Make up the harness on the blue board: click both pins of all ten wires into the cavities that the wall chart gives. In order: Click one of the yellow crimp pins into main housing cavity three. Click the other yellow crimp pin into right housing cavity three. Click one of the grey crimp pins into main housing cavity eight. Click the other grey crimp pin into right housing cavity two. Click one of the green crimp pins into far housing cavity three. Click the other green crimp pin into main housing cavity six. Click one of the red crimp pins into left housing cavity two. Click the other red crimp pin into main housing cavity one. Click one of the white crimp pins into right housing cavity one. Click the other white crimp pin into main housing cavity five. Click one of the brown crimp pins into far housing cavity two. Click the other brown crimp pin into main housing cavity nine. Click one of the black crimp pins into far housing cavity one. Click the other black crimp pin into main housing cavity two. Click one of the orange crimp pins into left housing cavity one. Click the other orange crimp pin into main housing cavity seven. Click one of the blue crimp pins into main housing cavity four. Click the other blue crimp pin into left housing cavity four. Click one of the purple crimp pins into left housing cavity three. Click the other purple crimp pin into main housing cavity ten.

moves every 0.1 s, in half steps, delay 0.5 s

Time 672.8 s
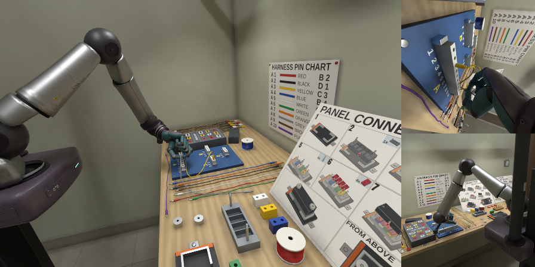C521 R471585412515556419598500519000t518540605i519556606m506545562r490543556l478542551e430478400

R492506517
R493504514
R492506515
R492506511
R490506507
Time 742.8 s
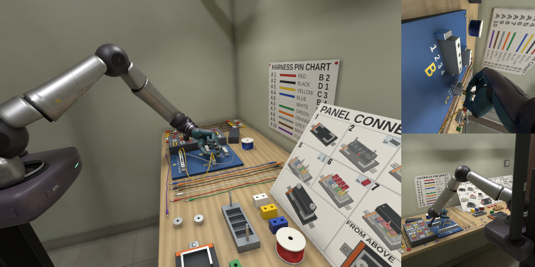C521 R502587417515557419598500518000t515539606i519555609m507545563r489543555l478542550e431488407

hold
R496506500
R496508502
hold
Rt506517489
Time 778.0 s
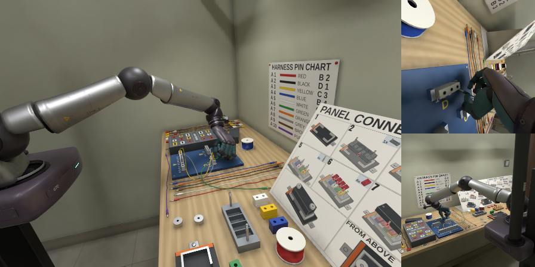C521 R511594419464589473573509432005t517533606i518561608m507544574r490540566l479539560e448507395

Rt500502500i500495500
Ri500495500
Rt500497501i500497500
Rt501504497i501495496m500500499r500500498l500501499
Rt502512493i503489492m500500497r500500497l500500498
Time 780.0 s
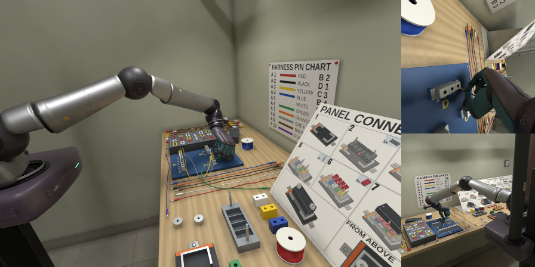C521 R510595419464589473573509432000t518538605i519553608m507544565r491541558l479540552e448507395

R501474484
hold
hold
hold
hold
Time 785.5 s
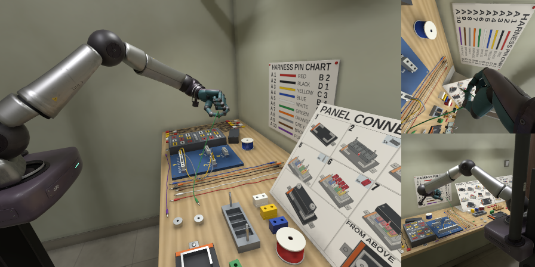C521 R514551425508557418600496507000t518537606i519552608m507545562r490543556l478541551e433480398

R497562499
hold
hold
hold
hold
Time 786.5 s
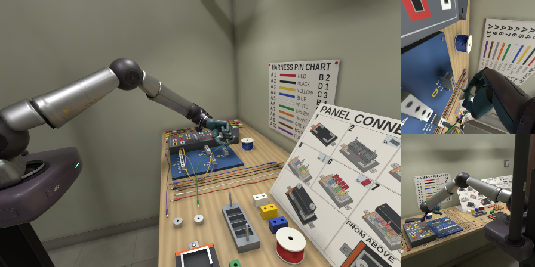C521 R519582427515557419598500518000t518538606i519552608m507545562r490543556l478541551e440499403

hold
hold
hold
hold
hold
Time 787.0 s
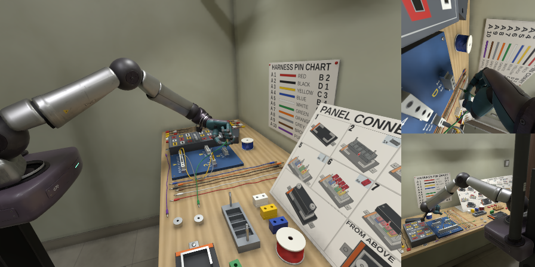C521 R519582427515557419598500518000t518538606i519552608m507545562r490543556l478541551e440500403

hold
hold
hold
hold
hold
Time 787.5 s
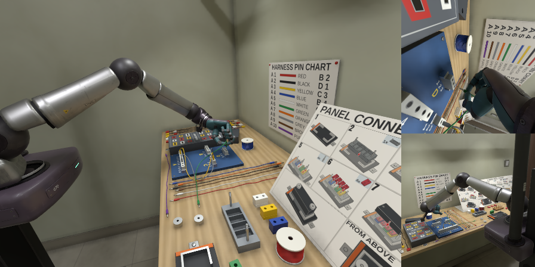C521 R519582427515557419598500518000t518538606i519552608m507545562r490543556l478541551e440499403

hold
hold
hold
hold
hold
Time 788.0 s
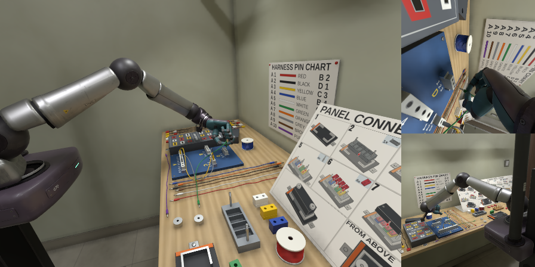C521 R519582427515557419598500518000t518538606i519552608m507545562r490543556l478541551e440499403

hold
hold
hold
hold
hold
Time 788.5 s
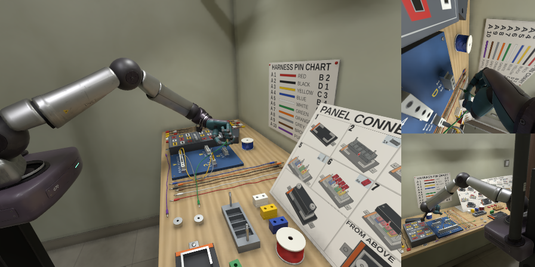C521 R519582427515557419598500518000t518538606i519552608m507545562r490543556l478541551e440499403

hold
hold
hold
hold
hold
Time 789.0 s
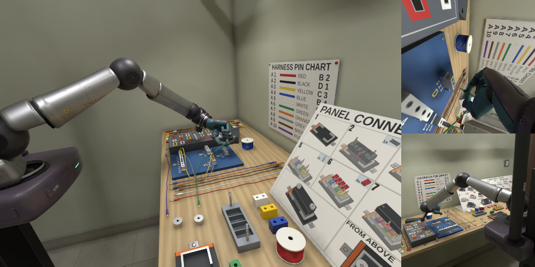C521 R519582427515557419598500518000t518538606i519552608m507545562r490543556l478541551e440499403

R500508496
R500516496
R500520496
R497516499
R496510502
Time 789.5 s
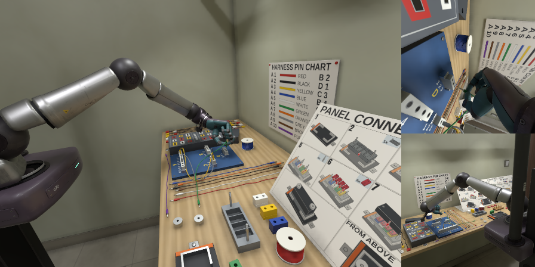C521 R519582427515557419598500518000t518538606i519552608m507545562r490543556l478541551e440499403

R494506505
R493504508
R491504509
hold
hold
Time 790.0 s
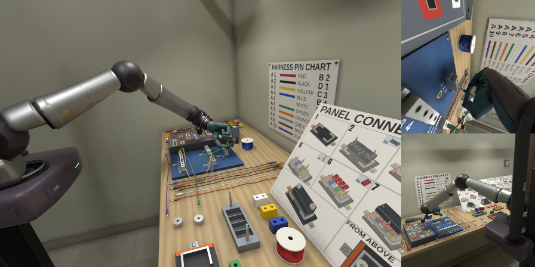C521 R519585427515557419598500518000t518538606i519552608m507545562r490543556l478541551e440501404

R496502502
hold
hold
hold
hold
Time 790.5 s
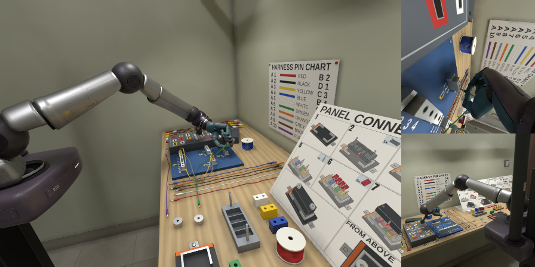C521 R518586428515557419598500518000t518537606i519552608m507545562r490543556l478541551e440502405

hold
hold
hold
hold
hold
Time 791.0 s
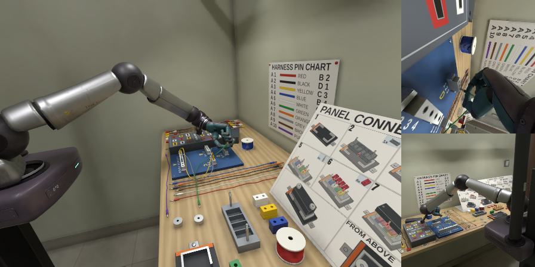C521 R518586428515557419598500518000t518537606i519552608m507545562r490543556l478541551e440503405

hold
R496500506
R497498512
R496498515
R493500514
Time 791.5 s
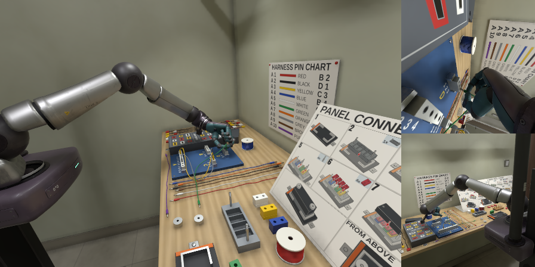C521 R518586428515557419598500518000t518537606i519552608m507545562r490543556l478541551e440503405

R493502512
hold
R492504506
R493506503
hold
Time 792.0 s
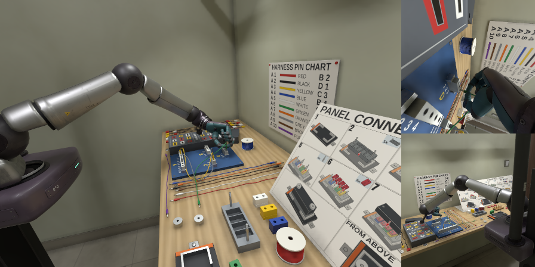C521 R518586429515557419598500518000t517537606i519553608m507545562r490543556l478541551e440503405

R496508502
hold
R497508504
R495508504
R494510505
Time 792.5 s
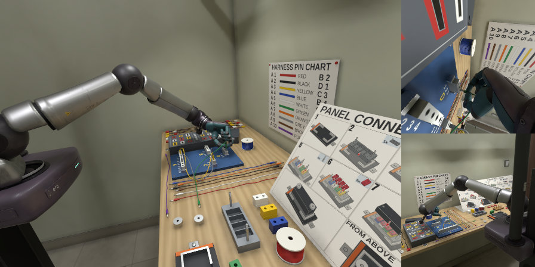C521 R518586430515557419598499518000t516538606i519553609m507545562r490543556l478541551e439504406

R492510502
hold
hold
R495506498
hold
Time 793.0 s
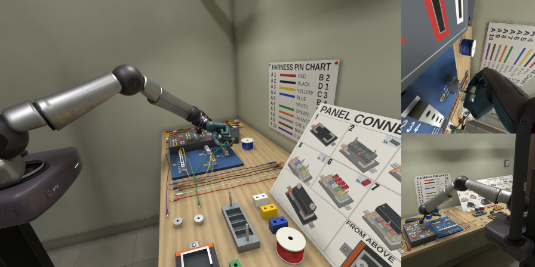C521 R518586430515557419598499518000t516538606i519554609m507545562r490543556l478541551e439504406

hold
R495500498
R493498499
hold
R493498499
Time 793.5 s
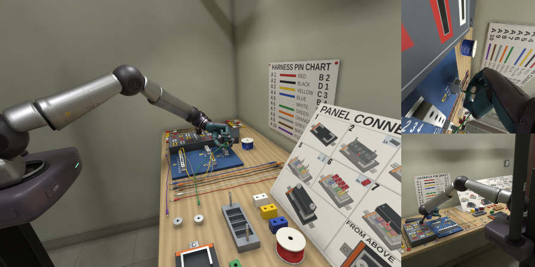C521 R518587430515557419598499518000t516538606i519554609m507545562r490543556l478541551e439504406

R494500501
hold
R496502502
R497504499
R496504497
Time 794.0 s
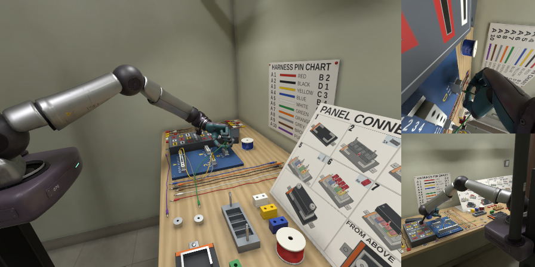C521 R518587430515557419598500518000t517538606i519554609m507545562r490543556l478541551e439504406

R496504495
R494506496t504516489i504482486
R493506499
hold
hold
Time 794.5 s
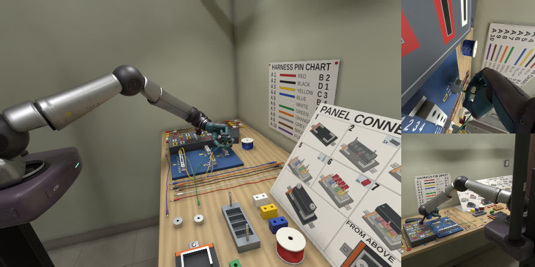C521 R518587431515557419598499518000t517538606i519554609m507545562r490543556l478541551e439505406

R495506498
hold
hold
R495504498t502509495i502490493
R495500498t500501500i500499500
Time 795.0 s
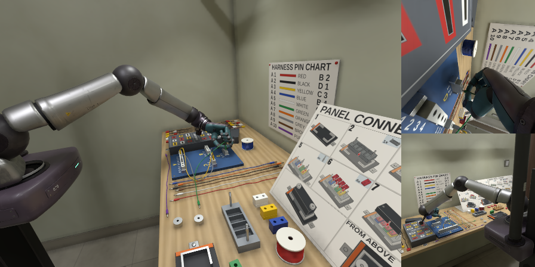C521 R517587430515557419598499518000t517538605i519554609m507545562r490543556l478541551e439505406

R498492496504500503500t500498500i500502500
R501484493505500502500t500495501i499504500
R506474488507500501500t500493501i499508499m500499503r500499502l500499501
R506472488509500500500i499506499m500498507r500497503l500498505
R506480493t500499500i500503499m499499509r500499505
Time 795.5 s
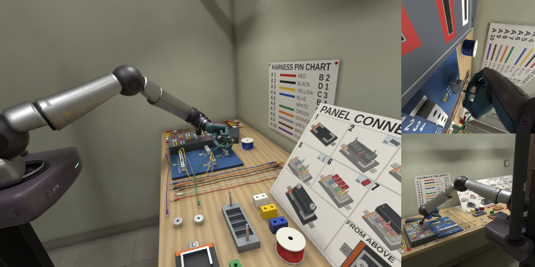C521 R517587430515557420598499518000t517538606i519554609m507545562r490543556l478541551e439505406

Ri500500499m499499507r500499503
Rm499501505r500501504
Rt500505500i500494500m500501503r500499506l501500504
hold
R498500496
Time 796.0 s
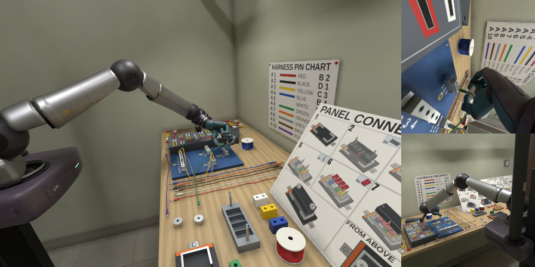C521 R518584429515561422598500518006t517532607i518562609m507543567r490541558l478540553e439501404

Ri501494499m500500501
Ri501494499
Rt500501500
Rt500502500i500495499
Rt501504500i501495499
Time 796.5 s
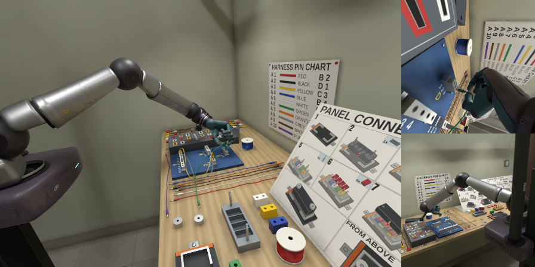C521 R519583429514562423598500518000t517536606i518557609m506544573r490540566l479539559e440499403

hold
Rt501503498i501496497
Rt502511493i502490492m500500498r500500497l500500498
Rt502517489i503484487m500500497
Rt503519488i504482487m500500497r500500497l501500497
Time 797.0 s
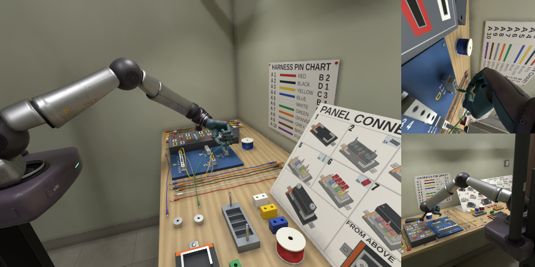C521 R519584429514562423598500518000t517538607i519551608m506544574r490540566l479539559e440499403

Ri503485489m500500497r500500497
R497500499t502513493i503488492m500500497r500500497l501501498
R497506499t501509496i502492495m500500497r500500497l501500498
R496512497t501508496m500500497r500500497l500500498
R495518498t502510495i502491494m500500497l500500498
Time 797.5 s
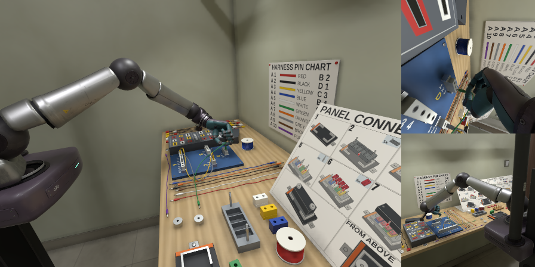C521 R519584429514562423598500518000t518541605i520549606m506544572r490540564l478539557e440500403

R494524496m500500497r500501497l500500498
R492526497t501506497i501494497r500501498l500501499
R491528495t501503498i501496498m500501500r500502500l500501500
R491520495m500500502r500501502l500500502
R489520496t502504499m500500503r500500503
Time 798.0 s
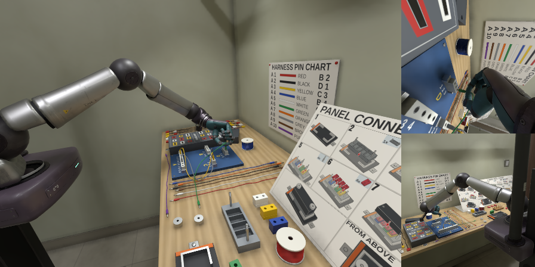C521 R519584429515562423598499518000t517540606i520549607m506544567r490540560l479540554e440500404

R490518498t502505499i500495498l500499502
R492518502t502506498m500500502
R494518501i500494497
R496518500t503506497
R497518499t503507497i501492496
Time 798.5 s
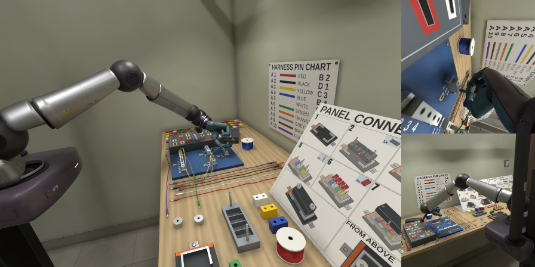C521 R518586429515562423598499518000t516540605i520549606m506544566r490542559l479541553e440501404

R496514502i498494497m500500499
R495512503t504508497i499494497r499500499l501501499
Rt505509496i502492495
Ri502491495m500500499
hold
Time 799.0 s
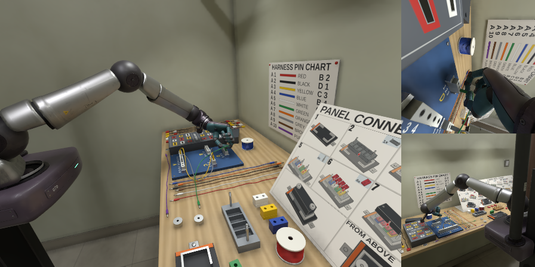C521 R519587428514562423598499517000t516540605i523548606m506544569r490541561l478540555e440502404

Rt505511495i502490494m500500499r500501499l500500499
hold
Rt505512494i502489493m500500499r500501499
hold
Rt506513493i503488492m500500498r500500499
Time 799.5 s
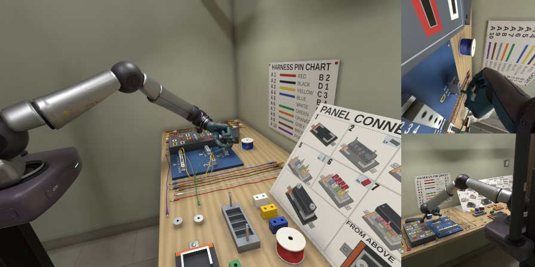C521 R519587429515562423598499518000t514541605i520549607m507544568r490541560l479540554e440502404

hold
Rt506514492i503487491r500500499l500501499
hold
Rt506515491i503486490m500501499r500501498
hold
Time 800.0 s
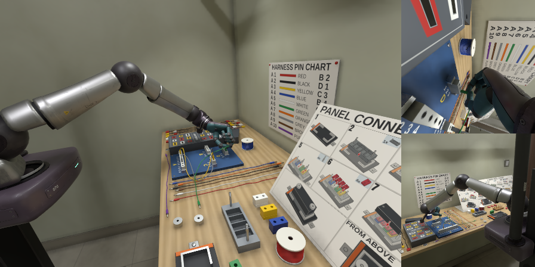C521 R519587429515562423598499518000t514541605i520548607m507544567r490542559l478540553e440502404

Rt507516490i504485489l501500499
hold
hold
Rt507517490i504485488m500500499r500500499l500500499
hold
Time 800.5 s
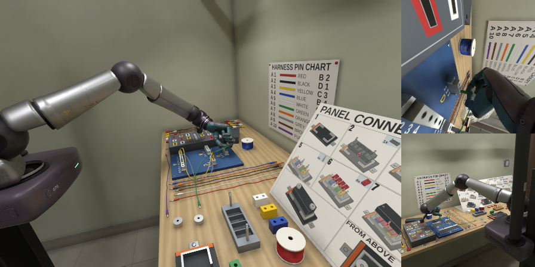C521 R519587429515562423598499518000t513542605i520548606m507544565r490542558l478541553e440502404

hold
Rm500500499
hold
hold
hold
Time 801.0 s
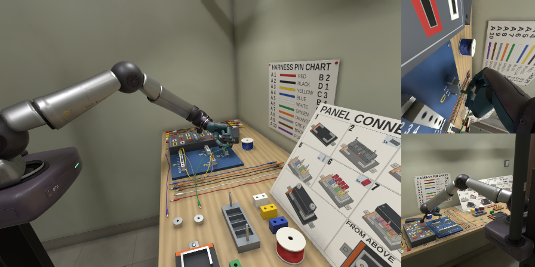C521 R519587429515562423598499518000t513542605i520548606m507545564r490543557l478541552e440502404

hold
hold
hold
hold
R493500499
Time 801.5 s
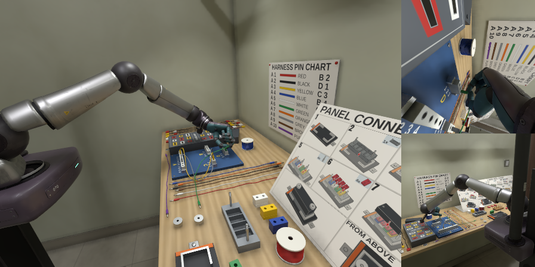C521 R519587429515562423598499518000t512543605i520548606m507545563r490543556l478541551e440502404

R493490499
R493486503t507510494i502491493m500500502r500500502l500499501
R493484508t505499499i500503499m500499504r500499503l501498506
R492478517t503491502i498512501m500497508r500498508l501498505
R491464528t504489503i498513501m499499509r500499505e495498504
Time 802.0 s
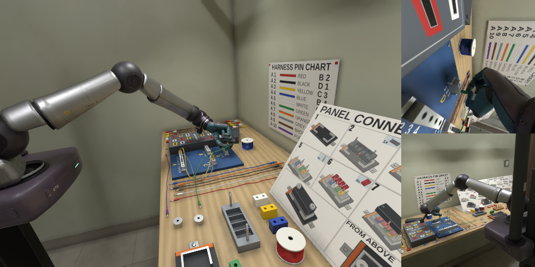C521 R519587429515562423598499518000t512543605i520548606m507545563r490543556l478541551e440502404

R492436535t505490501i498513501l500500502
R492416530499498503500t502495500i499505501r500500502l500500502
R491420509493492512500t501499499i500501500m500500502
R487440486485484525500i500498500r500500502l500500502
R485460467480478532500r500500502
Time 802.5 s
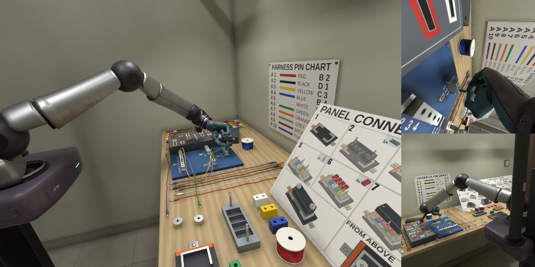C521 R518585430514561422598500518000t515538606i519555607m507543569r490541561l479539556e439501404

R483472459480476536500t500501500
R480478458480474536500l501500501
R479484455480474536500
R479490455480472536500
R480494454480472538500e512474455
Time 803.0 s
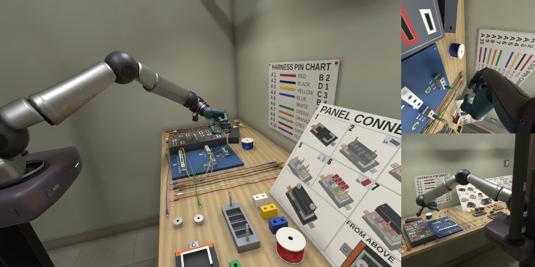C521 R516571434514559420597509523006t518532606i518562608m506543574r490541565l478539558e438494403

R480496454480472538500e513478454
R480500454480472538500
R478502453482472537500
R478504453482472537500
R479504455484472536500
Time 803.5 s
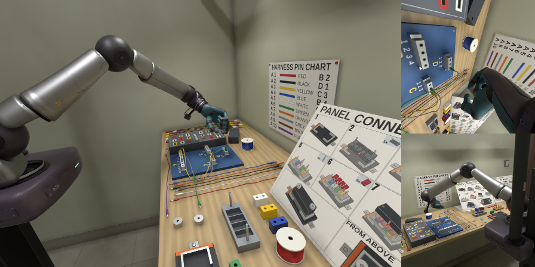C521 R512567425516550415585537537005t518532606i518562608m506543574r490541566l479539560e438485395

R479504457484470536500
R479504455487470537500
R479502455487470537500
R480504454487470537500
R479504457489468536500
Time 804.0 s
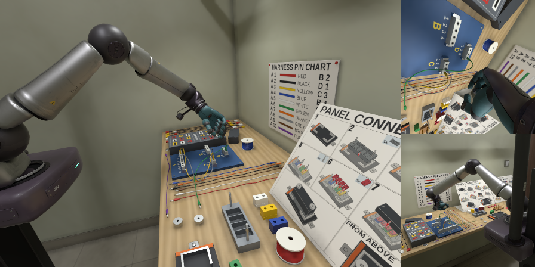C521 R509568416520543412565561545005t518532606i518562608m506543574r490541566l479539560e441480386

R479504457489468536500
R479502457491468537500e512496450
R479504457491468537500
R479504457492468539500
R479504457494468538500
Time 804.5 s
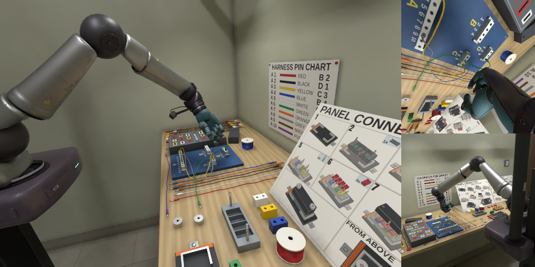C521 R505568408529540413536580549005t518532606i518562608m506543574r490541566l479539560e442476377

R479502457494468538500
R479502457496468537500
R479502457496468537500
R479504457497468537500
R479504457497466537500
